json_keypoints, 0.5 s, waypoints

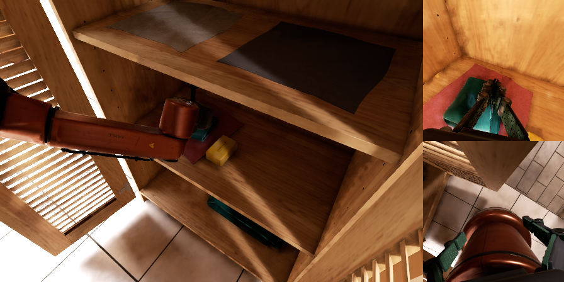R 267 -54 20, 0 0 -100, 0 -100 0, 138. L 424 672 56, 33 74 -58, 84 -51 -17, 6. Camera 346 69 550, 10 68 -73, 99 -17 -2
{"right": {"points": [267.2, -53.8, 140.3, 266.7, 25.3, 20.3, 266.7, -132.7, 20.2]}, "left": {"points": [383.8, 582.5, 125.5, 434.9, 664.8, 53.6, 412.7, 678.2, 57.9]}}

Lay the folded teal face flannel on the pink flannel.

{"right": {"points": [267.2, -53.9, 140.2, 266.7, 25.2, 20.3, 266.7, -132.8, 20.1]}, "left": {"points": [400.2, 566.4, 115.8, 445.5, 651.6, 43.4, 425.3, 664.3, 50.0]}}
